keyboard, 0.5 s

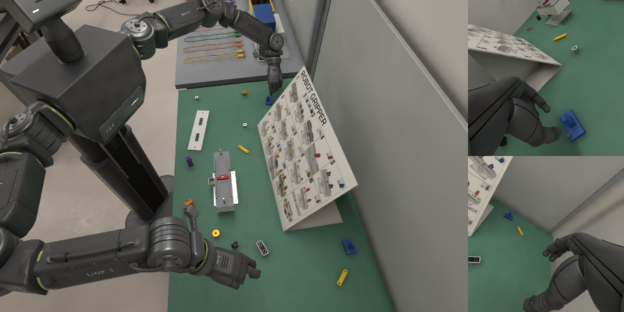R -40 620 122, 0 100 0, 98 0 -18, 66, tips 13 0 104, 20 78 106, 5 79 105, -8 34 55, -18 33 50. L 110 846 917, 0 100 0, -2 0 100, 15, tips 13 -20 105, 13 -58 105, 5 -37 63, -8 -33 56, -18 -33 51. Base. Camera 912, -5 83 56, 100 7 0

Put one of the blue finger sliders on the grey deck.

L> a11 f23 s1 e1
